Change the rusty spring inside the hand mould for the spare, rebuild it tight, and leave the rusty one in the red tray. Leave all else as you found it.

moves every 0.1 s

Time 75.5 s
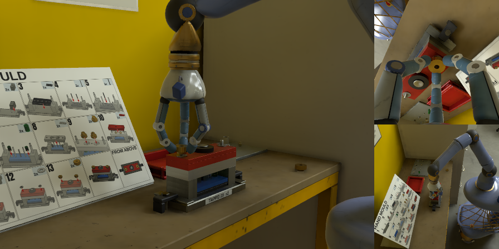C510 R502547448500600500412500548024t500481646i517510646m482510646e580459454

R499499500500445500500
R500499500500445500500
R500499500501446500500m515494493e500508517
R499499500501446500500
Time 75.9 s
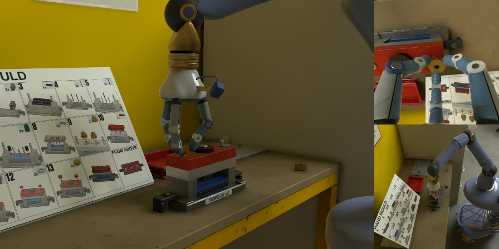C510 R502547448500600500405500467024t500480646i517510646m482510646e580462462

R500499500500445500500
R500499500500446500500
R500499500501445500500e498513518
R500499499501445500500
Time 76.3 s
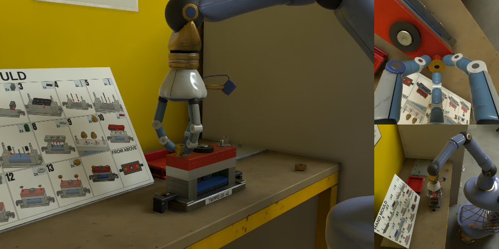C510 R502546448500600500461500408024t500481646i518510646m483510646e580467469

R500499500500445500500
R500499500500446500500
R500499500501446500500e496517517
R500499499501446500500
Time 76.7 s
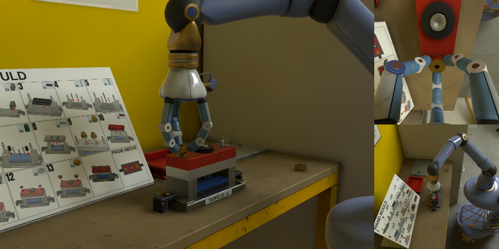C510 R502546448500600500542500409024t500481646i518510646m483511646e578474477

R500499499501445500500
R500499500501449500500
R501499500500469500500
R501499500500489500500
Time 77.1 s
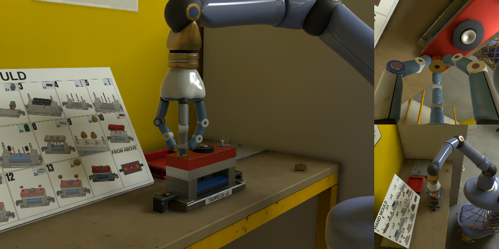C510 R502546448500600500590500457024t500481646i518510646m483511646e577479481

Rm514492493
hold
Rt500508496i490493495m510494495
R501499500500503500500t500503499i497498499m504498499
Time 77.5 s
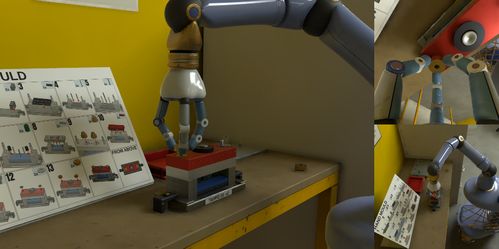C510 R502546448500600500591500458024t500480646i518510646m483510646e577479481

R501499500500509500500t500499500i500501500m500501500e500500500
R500499500499528500500t500499500i501501500m499501500
R500500500499548500500t500499500i501502500m498501500
R501500499500556500500t500498500i502502500m498500500
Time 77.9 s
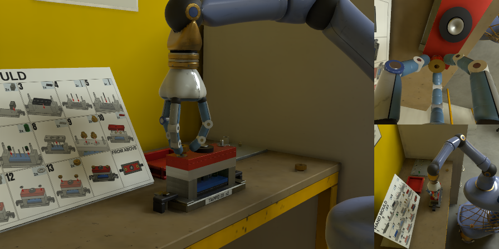C510 R502546448500600500558500418029t500478647i520511647m481512647e578476479

R501500500499558500500t500497499i503502499m497501499e504484485
R500499500499558500500t500497499i502501499
R500499500499557500500i501500500
R500499500499557500500t500499500m499500500
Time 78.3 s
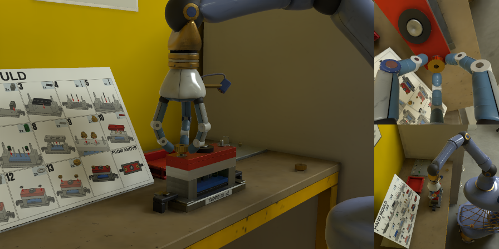C510 R502546448500600500473500404035t500475646i522512646m479513646e579469471

R500500500499558500500i500500501e502488484
R500500500500558500500
R500500500500557500500
R500499500499557500500
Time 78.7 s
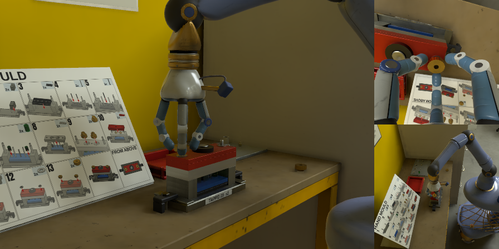C510 R502546448500600500409500460035t500475646i522513647m478513646e580463463

R500499501499558500500e501492486
R500499501500558501500
R500500500500557501500
R500500499499557500500
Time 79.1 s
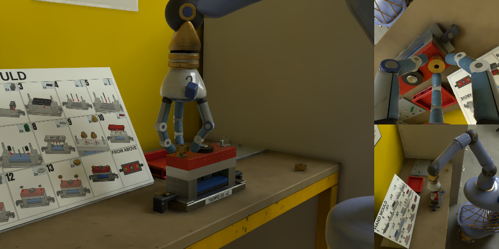C510 R502546448500600500411500546035t500475646i522512647m478513646e580460456

R500499500499557500500
R501499500499557500500e501496489
R501500500499557501500
R500500500500558501500
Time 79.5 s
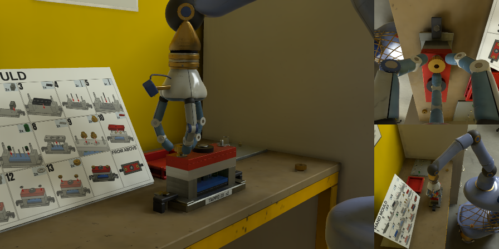C510 R502546448500600500479500598035t500475646i522512647m478513646e580458450

R500499500500557500500
R500499500499557500500
R500500500499557500500
R500500500500557500500e499498493
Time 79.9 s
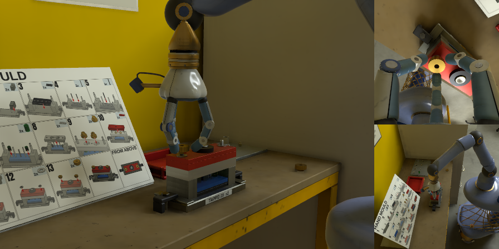C510 R502546448500600500562500579035t500475646i522512647m478513646e579457445

R500500500500558500500
R501500500499557500500
R500499499499553501500
R500499500500533500500
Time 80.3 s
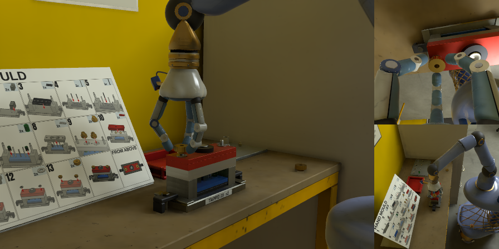C510 R502546448499600500600501510035t500475646i522512647m478513646e579456441

R500500500500511500500
R500500500500502500500
R500500500
hold
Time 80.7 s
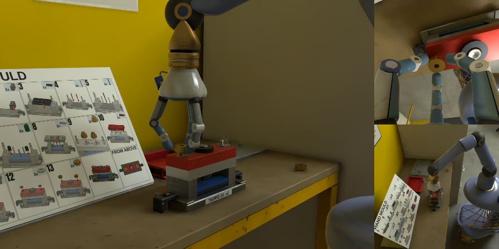C510 R502546448500600500600500505035t500475646i522512647m478513646e579456441

hold
hold
R500500500500498500500t500504501i495497500m503498501
R500500500500495500500
R501499500500493500500t500504500i495497499m504498500
